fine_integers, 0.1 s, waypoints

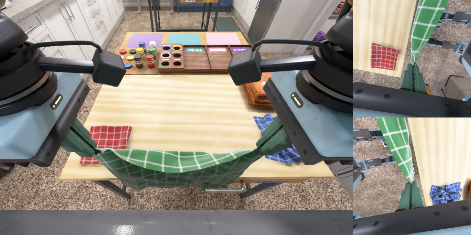R 301 -146 1063, 0 0 -100, 100 0 0, 2. L 299 146 1062, 0 0 -100, -100 -1 0, 2. Base. Head 0 53. Camera 198 0 1273, 61 0 -80, 0 -100 0
30069,-14608,106259,22163,22252,62,180,29869,14575,106197,-22315,22090,-7,209,0,0,0,-2,9209

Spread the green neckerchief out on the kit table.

29966,-14603,104601,22277,22188,41,405,29656,14578,104550,-22126,22298,-42,497,2,70,0,-3,9252
